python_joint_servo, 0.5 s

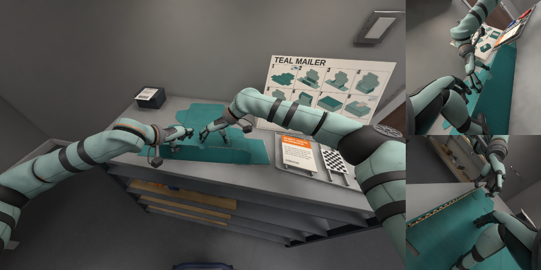R joints 91 46 -71 78 131 -70 -25, 579 -45 855, -2 -1 -100, 4 100 -1, 81, tips 13 -10 103, 18 89 104, 3 88 105. L joints 63 56 -44 121 68 -64 49, 530 65 894, 21 -22 -95, -67 67 -31, 30, tips 15 -10 91, 13 -68 91, 5 -37 62. Torso joints 155. Base. Head 0 31. Camera 210 1 1267, 70 0 -71, 0 -100 0
right.servo_j([1.580, 0.800, -1.236, 1.363, 2.286, -1.215, -0.432])
right.gripper.move(0.081)
right.move_thumb(0.013, -0.010, 0.103)
right.move_index(0.018, 0.089, 0.104)
right.move_middle(0.003, 0.088, 0.105)
left.servo_j([1.103, 0.985, -0.765, 2.117, 1.193, -1.114, 0.849])
left.gripper.move(0.030)
left.move_thumb(0.015, -0.010, 0.091)
left.move_index(0.013, -0.068, 0.091)
left.move_middle(0.005, -0.037, 0.062)
torso.move(0.155)
base.move(0.000, 0.000, 0.000)
head.move(-0.001, 0.549)

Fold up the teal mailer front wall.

right.servo_j([1.584, 0.786, -1.250, 1.346, 2.287, -1.235, -0.428])
right.move_thumb(0.013, -0.010, 0.104)
right.move_middle(0.006, 0.086, 0.106)
left.servo_j([1.212, 0.938, -0.834, 1.968, 1.334, -1.187, 0.789])
left.gripper.move(0.027)
left.move_thumb(0.011, -0.012, 0.090)
head.move(-0.003, 0.549)
